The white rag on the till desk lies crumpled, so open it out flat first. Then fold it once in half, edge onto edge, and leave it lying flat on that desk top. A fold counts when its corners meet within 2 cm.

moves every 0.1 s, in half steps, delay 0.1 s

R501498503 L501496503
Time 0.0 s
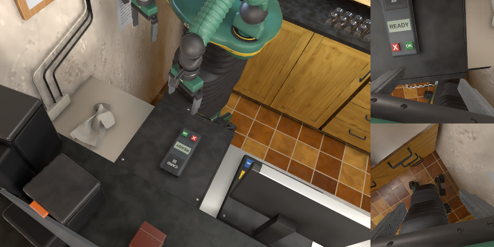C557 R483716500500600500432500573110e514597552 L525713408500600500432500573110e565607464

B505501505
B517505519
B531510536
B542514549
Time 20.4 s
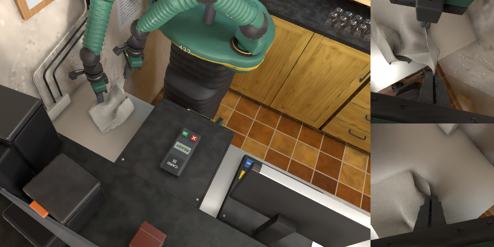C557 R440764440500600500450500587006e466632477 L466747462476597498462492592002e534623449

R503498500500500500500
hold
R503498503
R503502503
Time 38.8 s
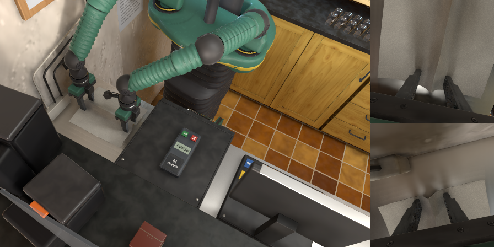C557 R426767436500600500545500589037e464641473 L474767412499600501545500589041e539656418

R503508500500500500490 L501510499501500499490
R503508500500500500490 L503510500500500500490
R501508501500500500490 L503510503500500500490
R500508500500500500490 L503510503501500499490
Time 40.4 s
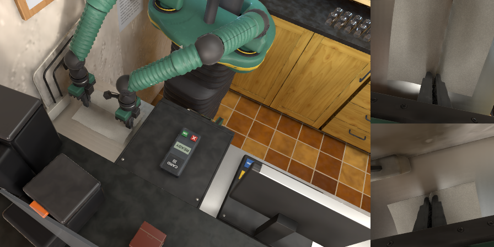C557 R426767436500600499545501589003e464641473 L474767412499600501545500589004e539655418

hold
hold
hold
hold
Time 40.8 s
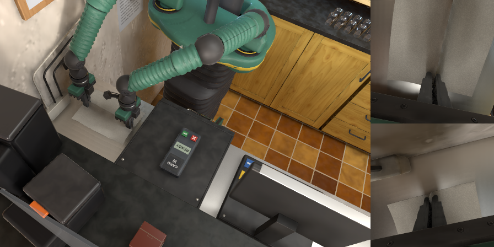C557 R426767436500600499545501589003e464641473 L474767412499600501545500589004e539655418

hold
hold
hold
hold
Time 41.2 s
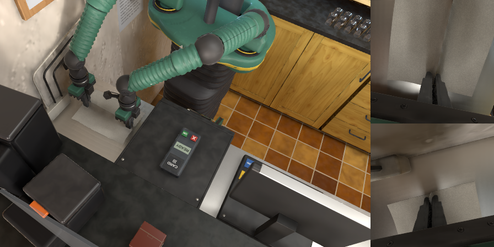C557 R426767436500600499545501589003e464641473 L474767412499600501545500589004e539655418

hold
hold
hold
hold
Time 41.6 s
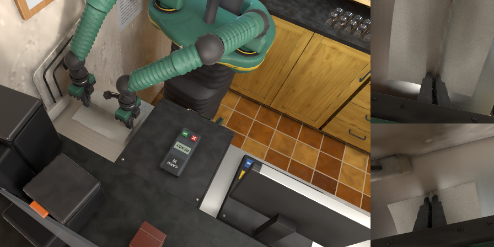C557 R426767436500600499545501589003e464641473 L474767412499600501545500589004e539655418

hold
hold
hold
hold
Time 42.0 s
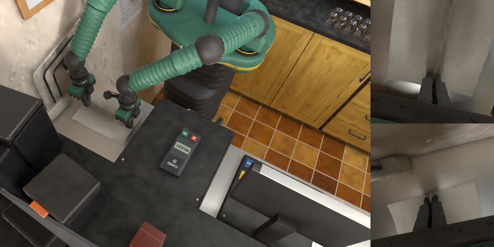C557 R426767436500600499545501589003e464641473 L474767412499600501545500589004e539655418

hold
hold
hold
hold
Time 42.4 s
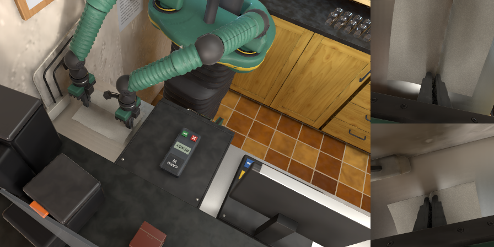C557 R426767436500600499545501589003e464641473 L474767412499600501545500589004e539655418

hold
hold
hold
hold
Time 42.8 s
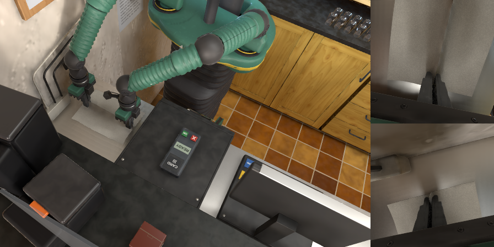C557 R426767436500600499545501589003e464641473 L474767412499600501545500589004e539655418

L503508500
R503506503 L503506500
R503502503 L503502500
R503490503 L503492500
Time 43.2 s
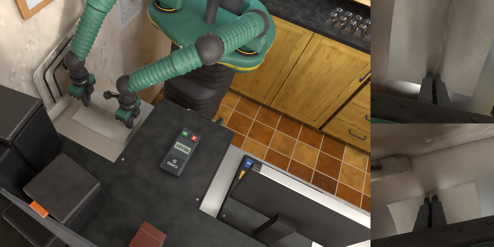C557 R426767436500600500545500589003e464641473 L474767412499600501545500589003e539655418

R501476501 L503476500
R501456499 L501454499
R504440498 L501440499
R502430491 L501432493
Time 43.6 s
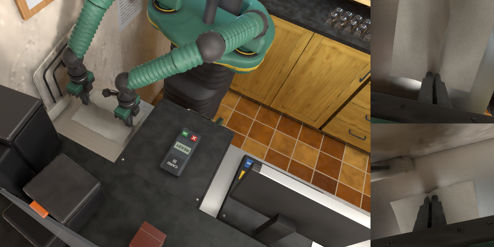C557 R426760436500600500545500589003e466635475 L474760411499600501545500589003e541650418

R499426483 L498428485
R493432472 L493432472
R489440465 L489440465
R486450460 L484450458e494514497
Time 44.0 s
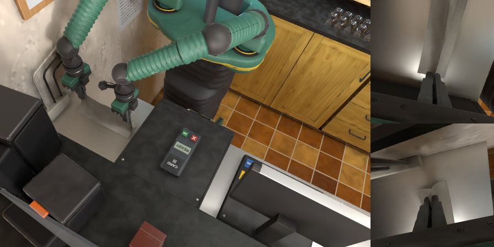C557 R424746430500600500545500589003e469631476 L472746406499600501545500589003e543645419

R484460458 L484460458e490522496
R487474467 L489474465
R492482479 L492482479
R497490492
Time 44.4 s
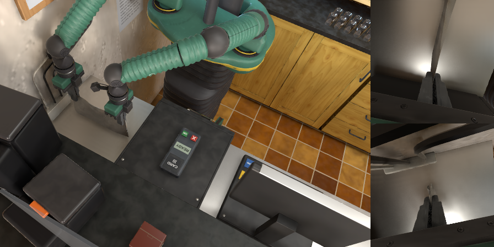C557 R421740423500600500545500589003e469634474 L469740399499600501545499589003e542648418

L501494499
hold
hold
hold
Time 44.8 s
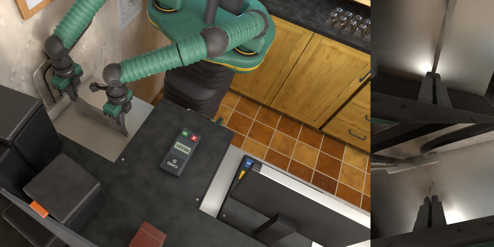C557 R421739423500600500545500589003e468634474 L469739398499600501545500589003e542648418

hold
hold
hold
R501498501
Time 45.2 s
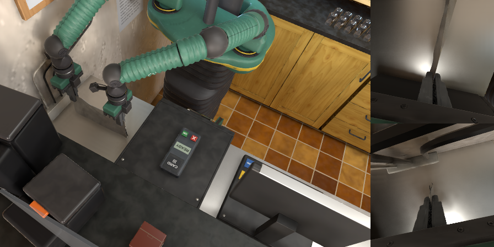C557 R421739423500600500545500589003e468634474 L469739398499600501545500589003e542648418

hold
hold
hold
hold
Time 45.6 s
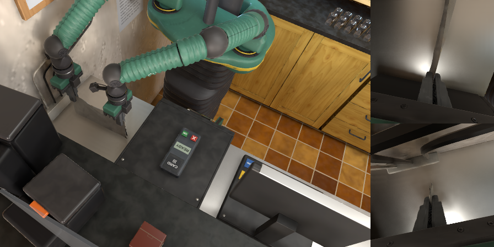C557 R421740423500600500545500589003e468634474 L469739398499600501545500589003e542648418

hold
R507500507499500501500 L505502507497500500500
R509506514494500503500 L508506512496500502500
R512510522492500503500 L514510524492500503500
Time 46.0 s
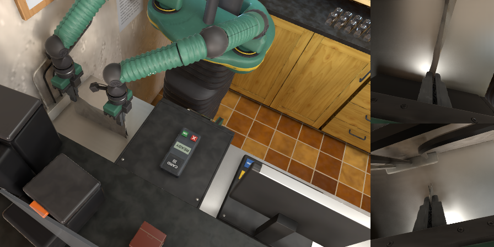C557 R422741424499600498545502589003e469632475 L469741399499600499545501589003e542647419

R517514532490500505500 L520514532489500506500
R523514540489500506500 L523514540489500506500
R527512544489500506500 L524514544489500506500
R527514544489500506500 L524514547489500506500
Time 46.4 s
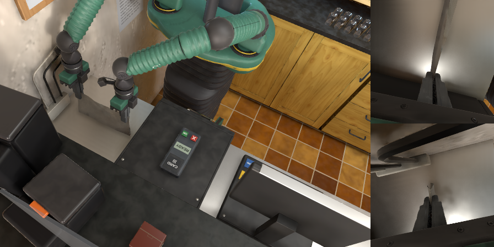C557 R425744431495599491545510589003e471625480 L473744407495599491545510589003e545638421

R523518546490500505500 L526518546490500505500
R523524546492500503500 L524524544493500505500
R523530543493500505500 L524532544494500503500
R523536540494500503500 L524536542494500503500e488498513
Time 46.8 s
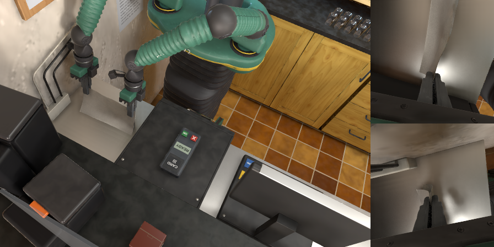C557 R430750440492598484545518588003e470620485 L478750416492599485544517588003e544633425

R521538539494500503500 L521538539e483504512
R521540536 L521540536497500503500e479506514
R520540535 L518540533
R517538529 L517536529
